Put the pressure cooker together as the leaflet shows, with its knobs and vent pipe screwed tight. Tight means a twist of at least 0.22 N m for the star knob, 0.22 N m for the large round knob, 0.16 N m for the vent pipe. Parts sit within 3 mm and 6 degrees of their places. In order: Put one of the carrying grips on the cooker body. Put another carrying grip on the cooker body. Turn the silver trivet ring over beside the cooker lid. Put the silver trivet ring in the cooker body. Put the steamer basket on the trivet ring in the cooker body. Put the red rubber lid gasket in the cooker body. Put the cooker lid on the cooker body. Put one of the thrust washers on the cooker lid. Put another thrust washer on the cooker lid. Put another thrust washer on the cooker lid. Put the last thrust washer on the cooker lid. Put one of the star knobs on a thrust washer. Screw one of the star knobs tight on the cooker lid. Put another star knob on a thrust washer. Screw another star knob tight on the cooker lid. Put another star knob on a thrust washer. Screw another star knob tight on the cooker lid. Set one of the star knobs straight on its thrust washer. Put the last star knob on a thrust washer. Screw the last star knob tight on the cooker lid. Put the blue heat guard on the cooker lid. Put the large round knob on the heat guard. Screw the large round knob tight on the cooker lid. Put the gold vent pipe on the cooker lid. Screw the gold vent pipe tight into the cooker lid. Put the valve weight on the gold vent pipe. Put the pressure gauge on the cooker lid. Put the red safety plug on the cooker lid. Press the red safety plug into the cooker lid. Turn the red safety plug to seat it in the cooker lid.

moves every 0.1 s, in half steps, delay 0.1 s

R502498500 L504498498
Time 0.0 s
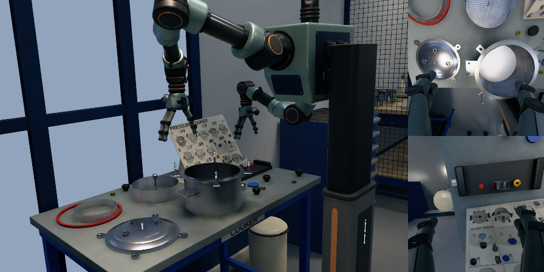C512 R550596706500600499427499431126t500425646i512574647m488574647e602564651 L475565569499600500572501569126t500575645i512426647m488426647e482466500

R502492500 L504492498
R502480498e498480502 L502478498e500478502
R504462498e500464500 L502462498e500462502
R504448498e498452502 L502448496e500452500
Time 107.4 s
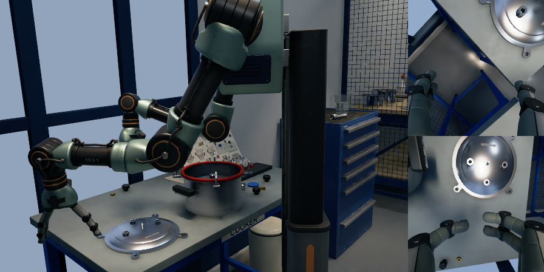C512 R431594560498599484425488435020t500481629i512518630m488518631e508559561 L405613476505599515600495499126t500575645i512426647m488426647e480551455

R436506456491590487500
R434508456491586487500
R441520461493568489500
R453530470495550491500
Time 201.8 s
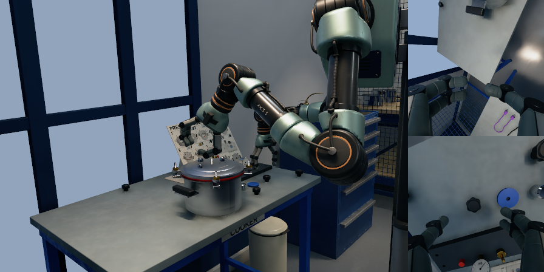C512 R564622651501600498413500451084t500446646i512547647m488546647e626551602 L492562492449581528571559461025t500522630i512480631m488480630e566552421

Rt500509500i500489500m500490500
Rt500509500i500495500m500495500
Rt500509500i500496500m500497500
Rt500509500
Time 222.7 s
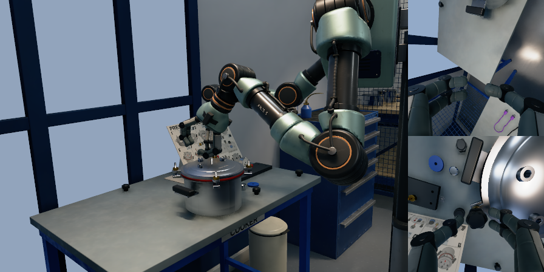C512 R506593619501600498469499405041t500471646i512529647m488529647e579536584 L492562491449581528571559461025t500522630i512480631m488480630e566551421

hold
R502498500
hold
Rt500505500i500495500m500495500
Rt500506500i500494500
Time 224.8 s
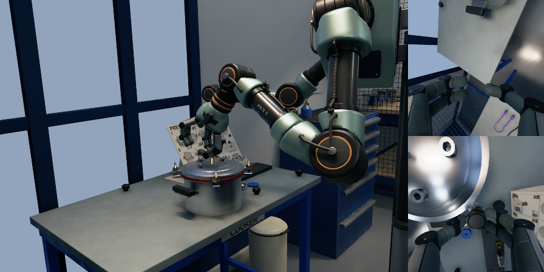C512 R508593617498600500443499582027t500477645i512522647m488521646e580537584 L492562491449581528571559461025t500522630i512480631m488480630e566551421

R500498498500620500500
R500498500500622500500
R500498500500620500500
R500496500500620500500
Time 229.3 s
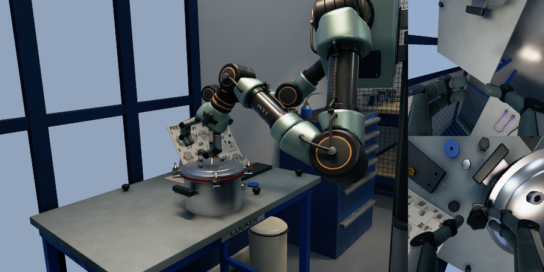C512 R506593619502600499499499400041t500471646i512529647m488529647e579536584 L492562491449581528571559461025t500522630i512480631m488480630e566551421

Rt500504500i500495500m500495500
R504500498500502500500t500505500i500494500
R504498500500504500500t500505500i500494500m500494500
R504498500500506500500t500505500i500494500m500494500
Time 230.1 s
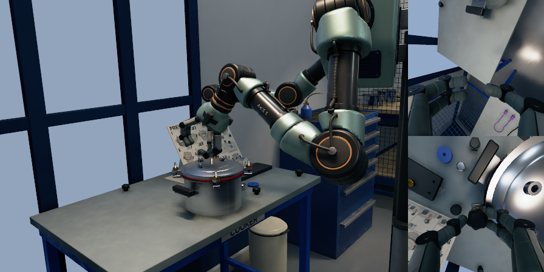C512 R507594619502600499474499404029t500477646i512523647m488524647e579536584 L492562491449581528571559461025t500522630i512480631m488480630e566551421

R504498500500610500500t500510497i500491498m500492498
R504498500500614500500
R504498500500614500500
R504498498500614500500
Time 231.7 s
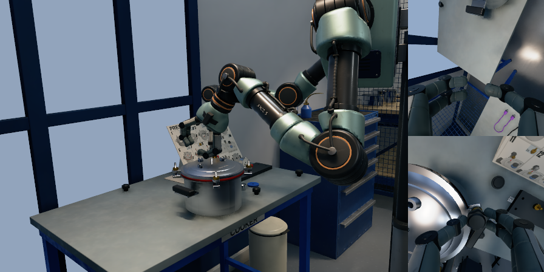C512 R507594616499600501536499593027t500477645i512521647m488522646e579537584 L492562491449581528571559461025t500522630i512480631m488480630e566551421

R502498500500610500500
R502498500500614500500
R502498502500612500500
R502498502500612500500
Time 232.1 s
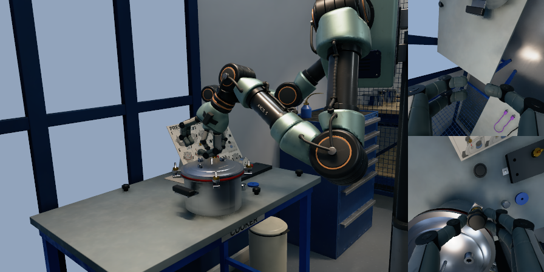C512 R506594616501600501592499539027t500477645i512521647m488522646e579536584 L492562491449581528571559461025t500522630i512480631m488480630e566551421

R502498502502604500500
R502498500502568500500
hold
hold
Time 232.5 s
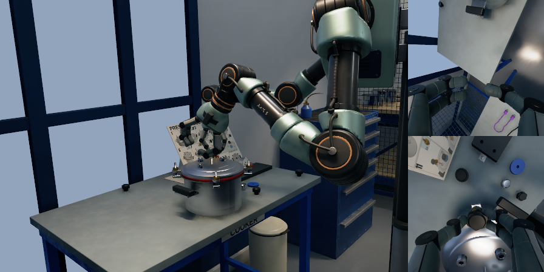C512 R506594617501600502598499480027t500478645i512522647m488522647e579536584 L492562491449581528571559461025t500522630i512480631m488480630e566551421

R502498500
Rt500507498i500494499m500495499
Rt500502499i500498499m500498499
R502498500500498500500t500499500i500501500m500501500
R502498500500496500500t500498500i500502500m500502500
R502498500500486502500t500497500i500503500m500503500
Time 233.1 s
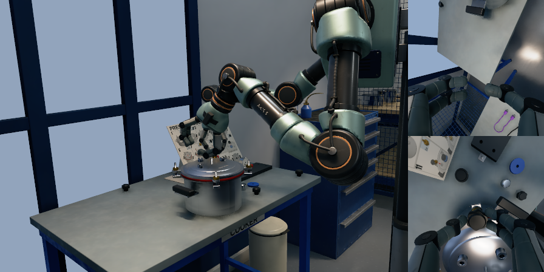C512 R505594617502600502598499481030t500476645i512523647m488523647e579536584 L492562491449581528571559461025t500522630i512480631m488480630e566551421

R502498498500446502500t500496500i500504500m500504500
R504500498500404500500t500495500i500506500m500505500
R504498498500384500500i500504500m500503500
R504498498500382500500i500502500
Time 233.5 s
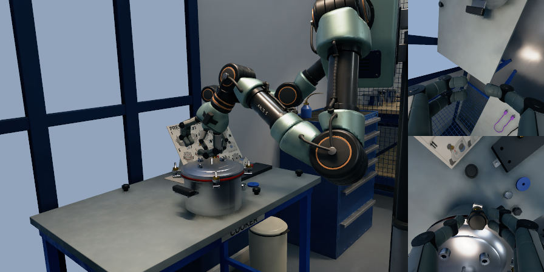C512 R506594617500600502596499528039t500472646i512528647m488528647e579536584 L492562491449581528571559461025t500522630i512480631m488480630e566551421

R504498498500380500500i500500499
R504498498500380500500
R504498498500380500500
R504498498500384500500
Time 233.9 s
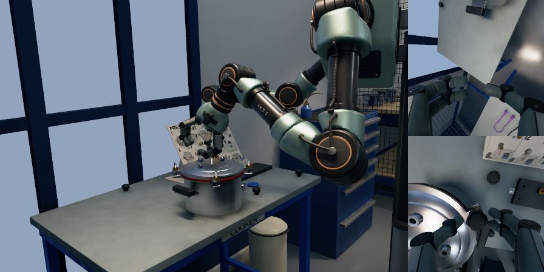C512 R507594616499600501540499592041t500470646i512529646m488529647e579537584 L492562491449581528571559461025t500522630i512480631m488480630e566551421

R504498500500384500500
R504498500500380500500
R506498501500380500500
R506496501500382500500
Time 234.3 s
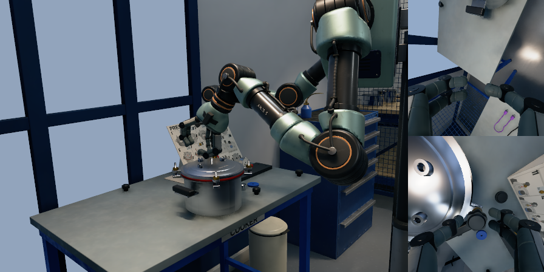C512 R508594617498600500458499591041t500470646i512529646m488529647e579537584 L492562491449581528571559461025t500522630i512480631m488480630e566551421

R504498500500386500500
R504498500500386500500
R504498502500384500500
R504498502500386500500
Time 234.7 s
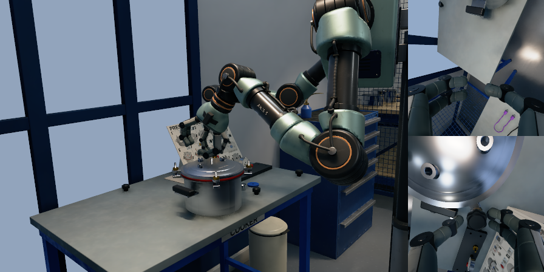C512 R508594618499600499404499530041t500470646i512529646m488529647e580537584 L492562491449581528571559461025t500522630i512480631m488480630e566551421

R502498502500382500500
R502498502500380500500
R502498502500382500500
R502498500500380500500
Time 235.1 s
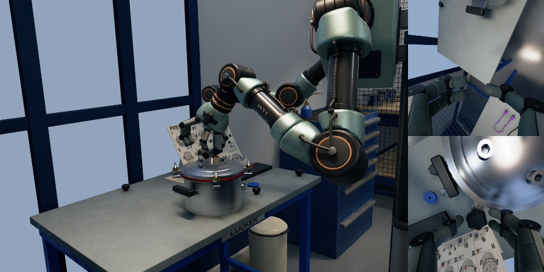C512 R507594619500600498415499448041t500470646i512529646m488529647e580537584 L492562491449581528571559461025t500522630i512480631m488480630e566551421

R502496500500378500500
R502496500500380500500
R502498502500410500500
R502498500500456500500
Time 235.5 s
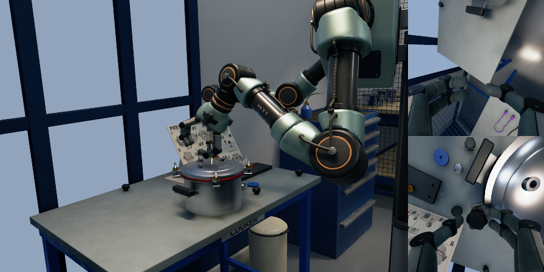C512 R506594619502600499483499401041t500470646i512529646m488529647e579536584 L492562491449581528571559461025t500522630i512480631m488480630e566551421

hold
hold
Rt500501500m500499500
Rt500505500i500496500m500495500
R502500500500502500500
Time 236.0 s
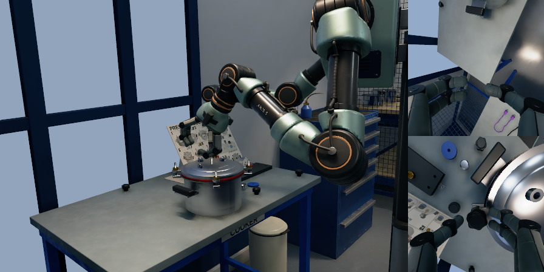C512 R506594619502600499494499400040t500471646i512529646m488528647e579536584 L492562491449581528571559461025t500522630i512480631m488480630e566551421

R502500500500506500500t500505500i500496500m500495500
R502498500500516500500t500505500i500496500m500495500
R504496500500554502500t500505500i500496500m500495500
R504496500500594500500t500501500i500496500m500499500
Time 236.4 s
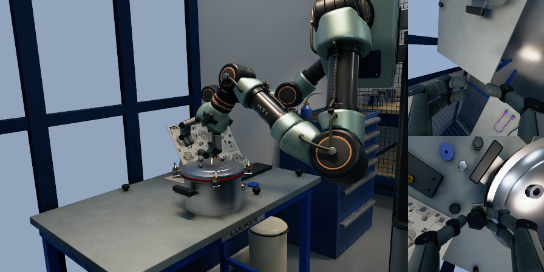C512 R506594619502600499485499401030t500477646i512524646m488523647e579536584 L492562491449581528571559461025t500522630i512480631m488480630e566551421

R506498501500614500500t500503499i500499500m500498499
R506498501500616500500t500507498i500496499m500495498
R504498498500616500500t500509497i500495499m500493498
R504498498500616500500t500509497i500494498m500492498
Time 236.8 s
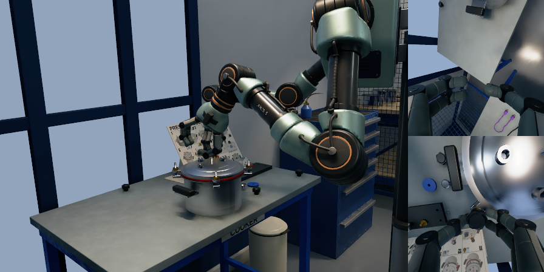C512 R507594619500600498418499443028t500478646i512524647m488522647e579537584 L492562491449581528571559461025t500522630i512480631m488480630e566551421

R504498498500614500500t500509497i500493498
R502498498500614500500
R502498498500616500500
R502498498500616500500
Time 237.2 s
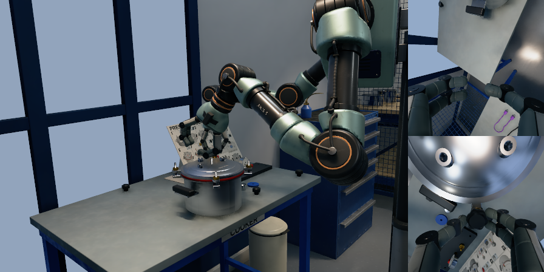C512 R508594618499600498403499523027t500478646i512523646m488522647e580537584 L492562491449581528571559461025t500522630i512480631m488480630e566551421

R502498498500614500500
R502498500500616500500
R500498500500616500500
R500498500500616500500
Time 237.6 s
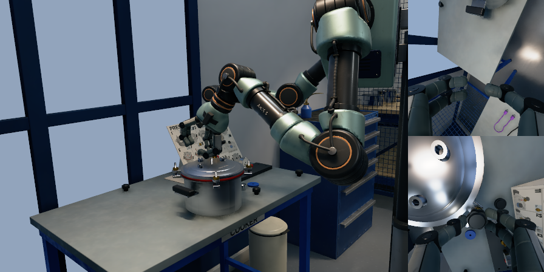C512 R508594617498600500451500587027t500478646i512523646m488522647e580537584 L492562491449581528571559461025t500522630i512480631m488480630e566551421

R500498502502616500500
R500498502502616500500
R500496502500614500500
R502496502500616500500
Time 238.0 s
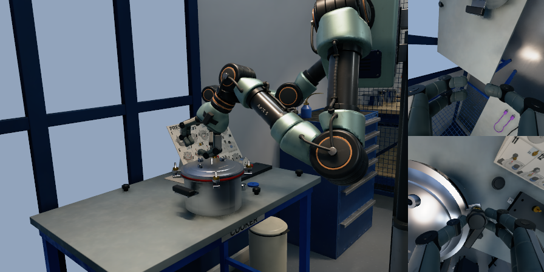C512 R507594616499600501531499595027t500477646i512522646m488521647e579537584 L492562491449581528571559461025t500522630i512480631m488480630e566551421

R502496502500618500500
R502498502500616500500
R502498504500618500500
R502498504502620500500
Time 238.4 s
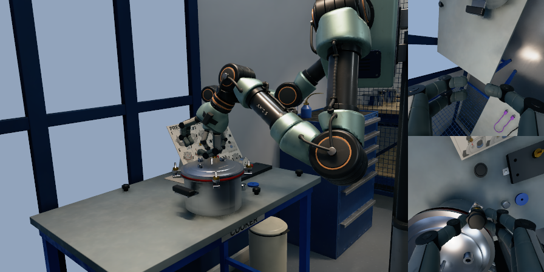C512 R506594616501600501592499540027t500478646i512522646m488522647e579536584 L492562491449581528571559461025t500522630i512480631m488480630e566551421

R504498504502608500500
R504498504500568500500
R504498502500526500500
hold
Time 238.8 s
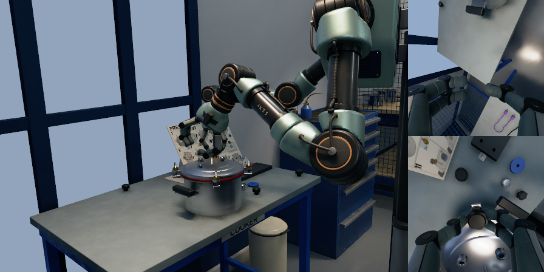C512 R505594617501600501598499479027t500478645i512522646m488522647e579536584 L492562491449581528571559461025t500522630i512480631m488480630e566551421

hold
R504498502500498500500t500507498i500496499m500495499
R504498502500496500500t500502500i500499500m500499500
R504498502500494500500t500499500i500501500m500501500
R504498502500488500500t500498500i500502500m500502500
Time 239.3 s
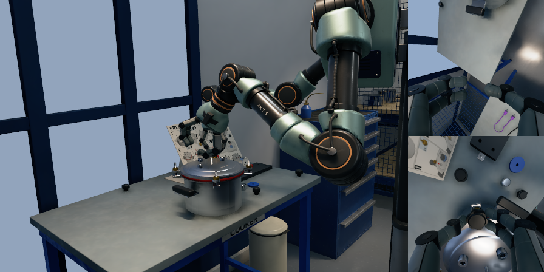C512 R505594617502600501598499479028t500477646i512523646m488522647e579536584 L492562491449581528571559461025t500522630i512480631m488480630e566551421

R504500502500462500500t500497500i500503500m500503500
R504500500500442502500t500495500i500504500m500505500
R504498498500456502500t500495500m500505500
hold
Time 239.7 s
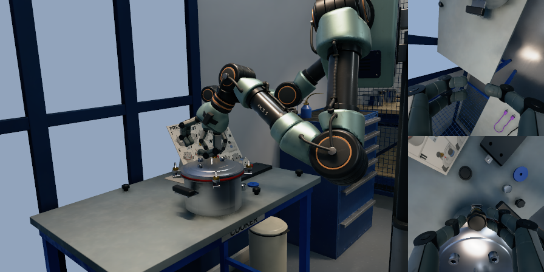C512 R506594617501600501600499503035t500474646i512526647m488526647e579536584 L492562491449581528571559461025t500522630i512480631m488480630e566551421

Ri500501500
R502498498500500500500m500500499
Rt500505499i500496500m500494499
R502498500t500506500i500495500
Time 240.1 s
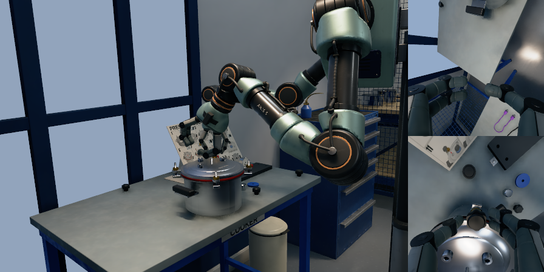C512 R506594617501600501599499511041t500470646i512528647m488529647e579536584 L492562491449581528571559461025t500522630i512480631m488480630e566551421

R502498500500502500500i500495500m500495500
R504498500500506500500t500505500i500495500m500495500
R504498500500512500500t500501500i500495500m500499500
R502498500500534500500t500502499i500499499
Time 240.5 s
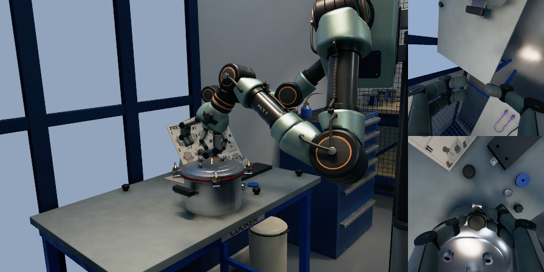C512 R506594617501600502600499509031t500476646i512523647m488524647e579536584 L492562491449581528571559461025t500522630i512480631m488480630e566551421

R502498498500554500500t500506498i500497499m500496499
R502498498500544500500t500510497i500495498m500493498
Rt500510497i500493498m500492498
Rt500510497
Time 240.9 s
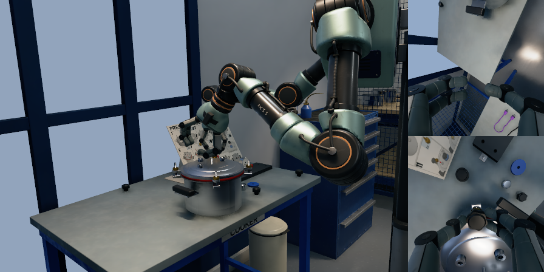C512 R506594617501600501598499481028t500477645i512522646m488523646e579536584 L492562492449581528571559461025t500522630i512480631m488480630e566551421

Ri500493498m500492498
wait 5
Rt500505499i500496499m500496499
Rt500501500i500499500m500499500
Rt500499500i500502500m500502500
Rt500497500i500503500m500503500
R502498498t500496500i500504500m500504500
Rt500495500i500505500m500504500
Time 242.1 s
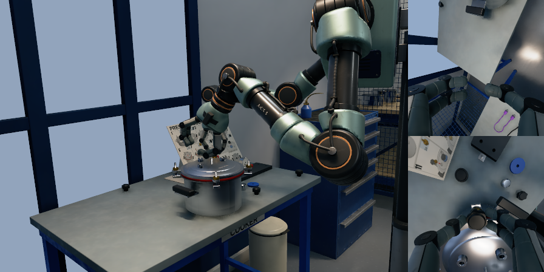C512 R506594617501600501598499480031t500475646i512523646m488524647e579536584 L492562491449581528571559461025t500522630i512480631m488480630e566551421

hold
hold
Rm500501500
hold
R504490500
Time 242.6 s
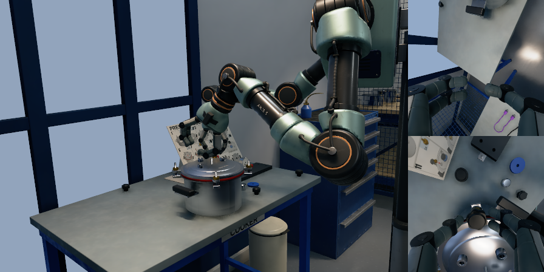C512 R506594617501600501598499480040t500471646i512528646m488528647e579536584 L492562491449581528571559461025t500522630i512480631m488480630e566551421

R504478500
R514466499
R530456499500498500500
R553462497500476500500
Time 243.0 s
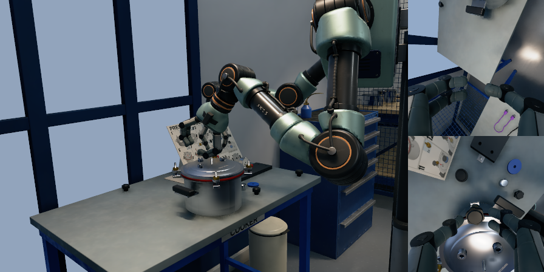C512 R507589617501600501598499480041t500470646i512528646m488528647e579537584 L492562491449581528571559461025t500522630i512480631m488480630e566551421

R575476497500436500500
R583492497500404500500
R572498498500392500500
R564502500500390498500
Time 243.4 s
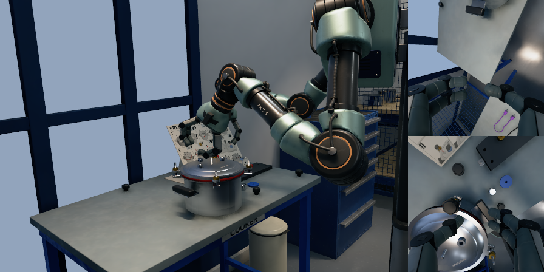C512 R522585616500600502596500529041t500470646i512528646m488528647e590546581 L492562491449581528571559461025t500522630i512480631m488480630e566551421

R558504499500390498500
R552506501502392498500
R550504500506390499500
R548504498508390499500
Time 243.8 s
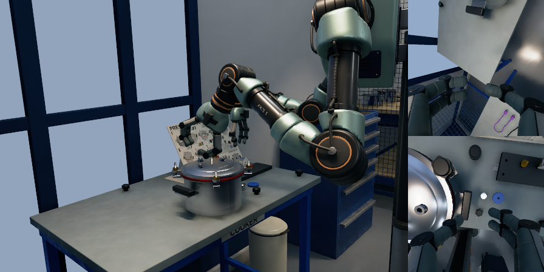C512 R534586616498600503546498589041t500470646i512528646m488528647e600552581 L492562491449581528571558461025t500522630i512480631m488480630e566551421

R548504498510392499500
R546506498510392497500
R544506500507392495500
R542508502501390494500
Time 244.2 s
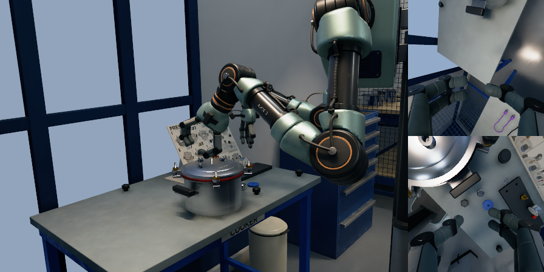C512 R544587616495600508469491595041t500470646i512528646m488528647e610556578 L492562491449581528571559461025t500522630i512480631m488480630e566551421

R540510504494392495500
R540514502490392495500
R538516499493392491500
R534520497497392492500
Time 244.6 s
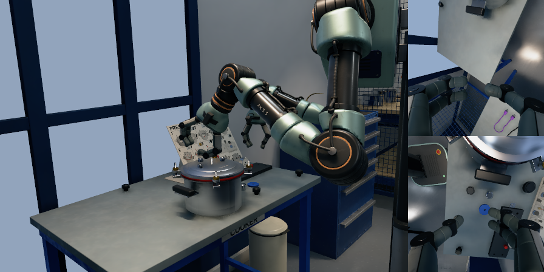C512 R552590617496600500411496545041t500470646i512528646m488528647e620558582 L492562492449581528571559461025t500522630i512480631m488480630e566552421

R532524497500392496500
R528530497500392498500
R522536498500390500500
R514542499500390500500
